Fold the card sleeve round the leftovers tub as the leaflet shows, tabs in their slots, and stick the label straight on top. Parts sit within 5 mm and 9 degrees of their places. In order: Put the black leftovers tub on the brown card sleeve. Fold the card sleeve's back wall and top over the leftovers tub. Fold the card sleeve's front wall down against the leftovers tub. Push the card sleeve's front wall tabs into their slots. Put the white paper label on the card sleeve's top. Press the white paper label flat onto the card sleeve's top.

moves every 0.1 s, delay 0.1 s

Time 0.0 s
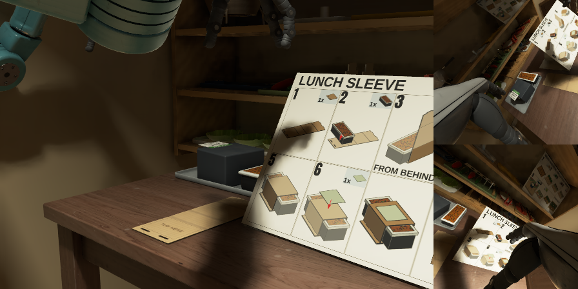C511 R509493436500600500594500535096t515488623i521606624m504606625e479483366 L445494519501600500407500464096t515512623i521394624m504394625e381503520

hold
B505498496
B516494488
B530488477
B542483468
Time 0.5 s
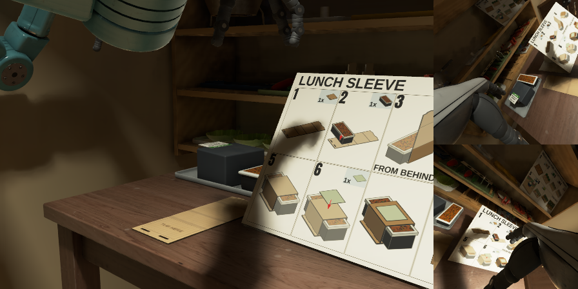C511 R514493433501600500594499533096t515488623i521606624m504606625e481483364 L453494517501600500406501466096t515512623i521394624m504394625e386503519

B548481464
B546482465
B539484470
B527489479
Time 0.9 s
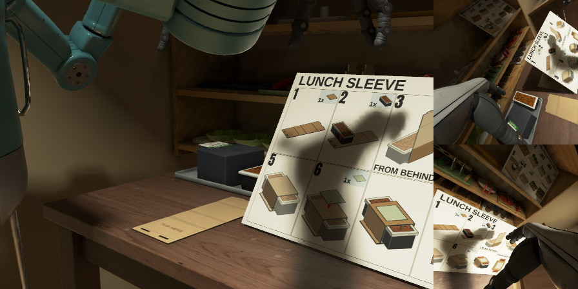C511 R541494417500600500597500523096t515488623i521606624m504606625e498483352 L488495507500600500403500477096t515512623i521394624m504394625e420503517

B512495490
hold
hold
hold
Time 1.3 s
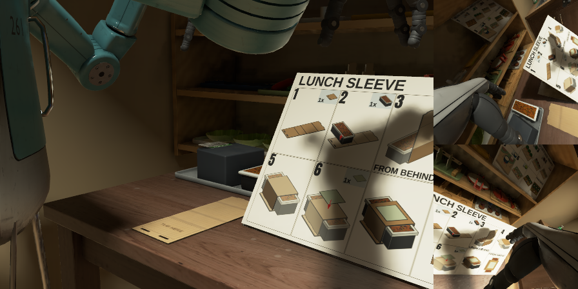C511 R546493412500600500598500520096t515488623i521606624m504606625e505483347 L496494504500600500402500479096t515512623i521394624m504394625e433503515

hold
hold
hold
hold
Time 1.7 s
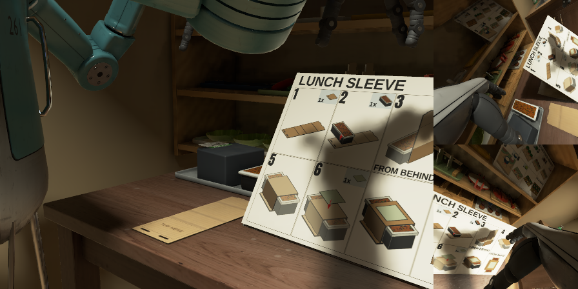C511 R546493412500600500598500520096t515488623i521606624m504606625e504483347 L496495504501600500402500479096t515512623i521394624m504394625e432503515

Rt511507502i500505498m500502500
Rt543532499i502515493m500510498
Rt560563483i504530481m500524494
Rt547586463i505530479m500539482
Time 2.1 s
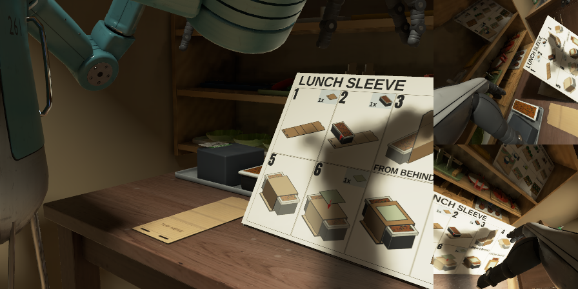C511 R546493412500600500598500520095t541503625i522615620m504612625e504483347 L496494504501600500402500479096t515512623i521394624m504394625e432503515

Rt503589452i504525478m500536480
Rt484559465i502514485m500518488
Rt482528484i501503496m500508492
Rt490507498i498493507m500498501
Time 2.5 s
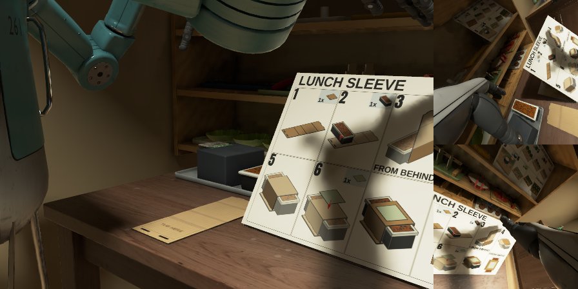C511 R546493412500600500598500520034t565597578i526643598m504649607e504483347 L496494504501600500402500479096t515512623i521394624m504394625e432503515

Rt495492507i492468523m500467518
Rt489477512i491436526m500416511
Rt479463509i493426517m502402477
Rt468454498i498443504m502428455
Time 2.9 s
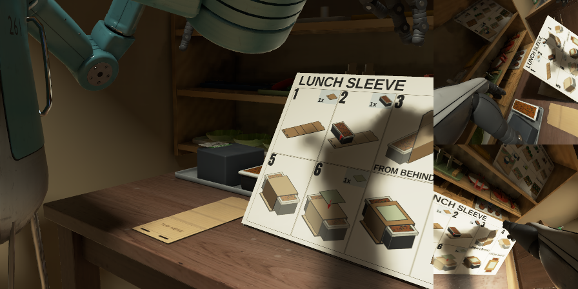C511 R546493412500600500598500520000t553587587i518595627m503593625e504483347 L496494504501600500402500479096t515512623i521394624m504394625e432503515

Rt473464492i500472497
Ri500490498m501494484
Rt493491498i500497499m501498493
Rt496496498i500494498m500500495 L500501500t500499500i500501500m500502500
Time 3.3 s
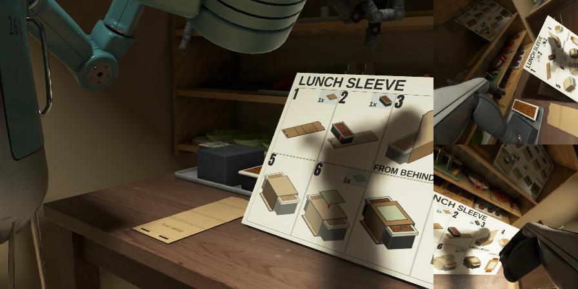C511 R546493412500600500598500520000t524547581i517554626m506544579e504483347 L496494504501600500402500479096t515512623i521394624m504394625e432503515

Rm500500496 L504509502500505500500t500493501i500507501m500507500e492501503
L510519504500511500500t500496501i500505501m500501500e483500507
Ri500497499m500500499 L516530506500517500500t500484503i500510502m500507500e476497510
L520540507500523500500t500495500i500504500m500503500e479500506
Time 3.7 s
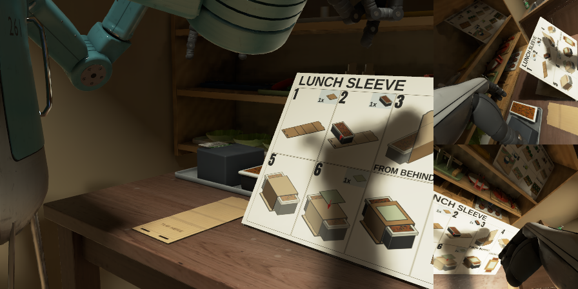C511 R546493412500600500598500520000t521544580i517548624m506544575e504483347 L499500505500600500400500490093t515507624i521400625m504397625e429503516

L523545508500526499500m500505500
L525547508500527499500t500498500i500502500
L526548508500527499500t500481501i500513501m500509500
L527547508500527499500t500501500i500499500m500502500
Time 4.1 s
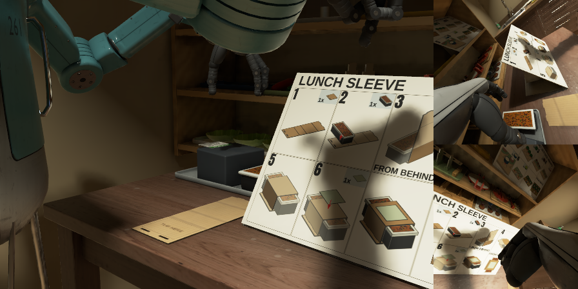C511 R546493412500600500598500520000t521544580i517547624m506544574e504483347 L509520508500600500404500529081t515500625i521405626m504402625e424504517

L526546508500527499500i500497499
L525545508500526499500
L521538507500522500500
L515529505501517500500i500499500
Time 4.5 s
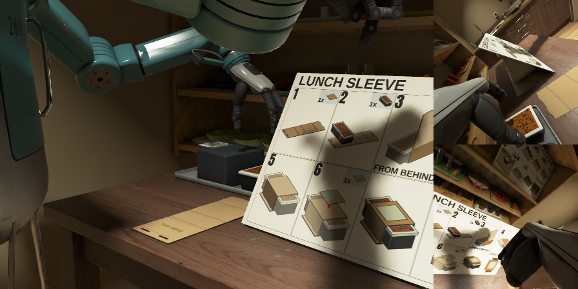C511 R546493412500600500598500520000t521544580i517547624m506544574e504483347 L521540512500600499423501563081t515501625i521405625m504404625e435504512

L508517503501510499500
Lt500501500
hold
hold
